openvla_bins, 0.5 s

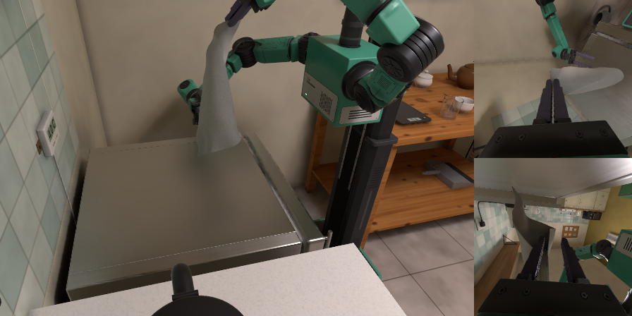R -57 -114 1026, 49 53 -70, 87 -25 42, 34. L -13 -332 809, -46 20 86, 49 87 6, 2. Camera 598, 2 -83 -55

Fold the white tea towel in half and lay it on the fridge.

144 150 97 126 122 121 108 128 128 128 128 128 128 2
